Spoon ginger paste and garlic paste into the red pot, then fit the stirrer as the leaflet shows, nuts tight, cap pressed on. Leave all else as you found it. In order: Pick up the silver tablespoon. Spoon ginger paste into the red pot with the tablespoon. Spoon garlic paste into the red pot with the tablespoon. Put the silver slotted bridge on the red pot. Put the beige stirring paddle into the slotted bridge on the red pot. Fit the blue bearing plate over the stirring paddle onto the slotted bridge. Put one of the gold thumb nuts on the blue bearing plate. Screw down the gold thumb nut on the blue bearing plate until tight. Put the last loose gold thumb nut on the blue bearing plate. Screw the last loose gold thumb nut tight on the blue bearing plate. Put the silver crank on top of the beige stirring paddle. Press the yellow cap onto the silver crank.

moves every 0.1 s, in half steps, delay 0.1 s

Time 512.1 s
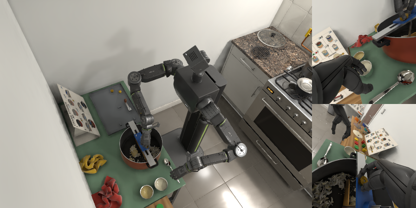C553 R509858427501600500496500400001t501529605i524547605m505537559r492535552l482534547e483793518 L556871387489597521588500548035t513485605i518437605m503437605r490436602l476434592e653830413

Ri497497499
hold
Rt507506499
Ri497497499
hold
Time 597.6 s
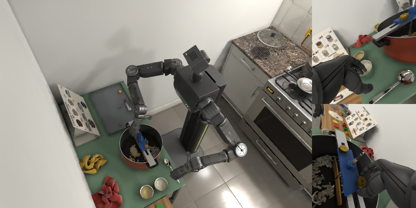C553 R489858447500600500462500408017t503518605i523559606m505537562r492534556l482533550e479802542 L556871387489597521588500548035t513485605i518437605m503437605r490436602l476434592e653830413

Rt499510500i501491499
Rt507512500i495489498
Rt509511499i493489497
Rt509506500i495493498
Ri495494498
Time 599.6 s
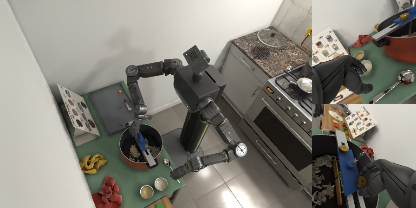C553 R489858447500600500462500408015t500519605i525557606m505537562r492534556l482533550e479802542 L556871387489597521588500548035t513485605i518437605m503437605r490436602l476434592e653830413

Rt504511499i497490498
Rt509511499i494489497
Rt509506500
Ri495493498
Rt509504500i494494498
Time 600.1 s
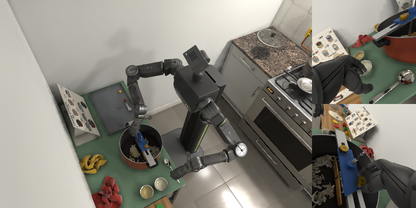C553 R489858447500600500462500408003t500527604i526550605m505537562r492534556l482533550e479802542 L556871387489597521588500548035t513485605i518437605m503437605r490436602l476434592e653830413

Rt509505499i493494497
Rt510505498i493494497
Rt511506498i493493497
Rt512507498i494493498
Ri495492498
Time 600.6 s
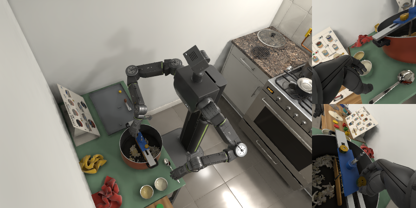C553 R489858447500600500462500408010t506523605i518554606m505537562r492534556l482533550e479802542 L556871387489597521588500548035t513485605i518437605m503437605r490436602l476434592e653830413

Rt509510497
Rt504499500i497501500
Rt503496500i498504500
Rt502495500i499505500
Rt497496500i502504500
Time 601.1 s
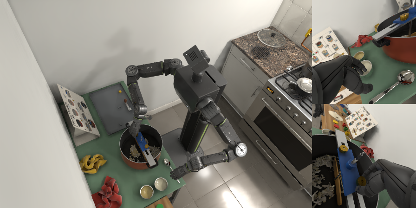C553 R489858447500600500462500408015t514519605i512558606m505537562r492534556l482533550e479802542 L556871387489597521588500548035t513485605i518437605m503437605r490436602l476434592e653830413

Rt490499500i509501500
Rt484504500i514496500
Rt485508500i514493500
Rt491509499i507492499
Rt501510499i500490498
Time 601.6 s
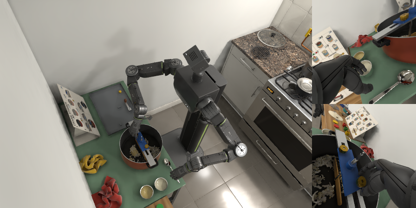C553 R489858447500600500462500408013t497521605i527556606m505537562r492534556l482533550e479802542 L556871387489597521588500548035t513485605i518437605m503437605r490436602l476434592e653830413

Rt507511499i494489497
Rt509510499i494490497
Rt509505500i495493498
Rt509504500i495494498
Rt510504500i494494498
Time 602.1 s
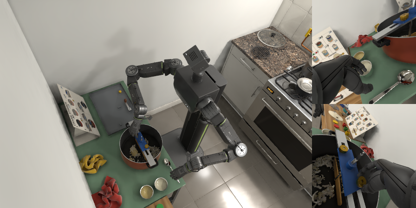C553 R489858447500600500462500408003t500528604i526550605m505537562r492534556l482533550e479802542 L556871387489597521588500548035t513485605i518437605m503437605r490436602l476434592e653830413

Rt510504499i493494498
Rt511505498i493494497
Rt511506498i493493497
Rt511508497i494492497
hold
